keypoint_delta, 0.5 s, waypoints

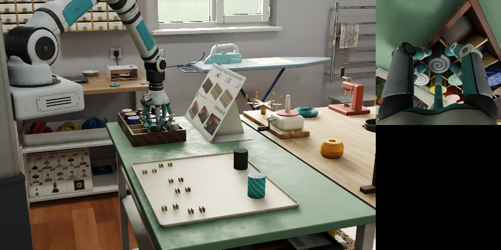R -131 524 1780, 0 100 0, -15 0 99, 55, tips 0 -36 147, 34 -11 147, 21 29 147, -21 29 147, -35 -11 147. Base. Camera 1396, 0 28 96, 100 1 0

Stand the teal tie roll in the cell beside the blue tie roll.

R503475495500500496499499505t500500500i500500499m500500500r500500500l500500499 B500500500
